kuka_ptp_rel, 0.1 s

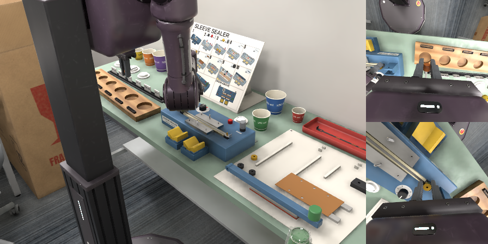R joints 3 -2 -45 84 -22 -88 23, 335 71 82, 0 0 -100, -69 73 0, 21. L joints 53 84 -91 133 -63 -28 129, 248 295 190, 0 0 -100, 5 100 0, 17. Torso joints 947. Base. Camera -479 -870 779, 56 65 -52, 73 -68 -6

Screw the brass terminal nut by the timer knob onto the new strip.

R: GRIP(35.8)
L: GRIP(0.0)
